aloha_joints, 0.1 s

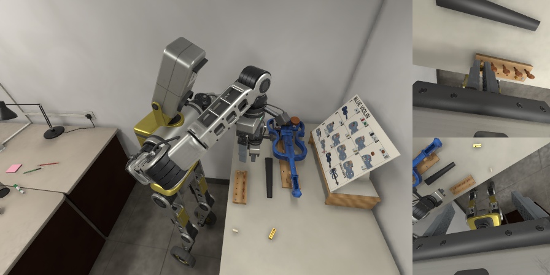R joints 130 18 -87 73 -55 114 -116, 397 -73 495, 0 0 -100, 0 -100 0, 110. L joints 63 56 -69 127 77 -97 85, 343 199 134, 0 -1 -100, 30 -95 1, 7. Torso joints 482. Base. Camera 524 -513 931, -40 63 -66, 88 47 -9
[1.096, 0.976, -1.199, 2.221, 1.344, -1.693, 1.487, 0.07, 2.275, 0.320, -1.512, 1.280, -0.966, 1.997, -2.026, 1.00, 0.482, 0.000, 0.000, 0.000]

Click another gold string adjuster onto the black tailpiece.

[1.080, 1.132, -1.156, 2.163, 1.381, -1.645, 1.287, 0.00, 2.275, 0.320, -1.512, 1.280, -0.966, 1.997, -2.026, 1.00, 0.482, 0.000, 0.000, 0.000]
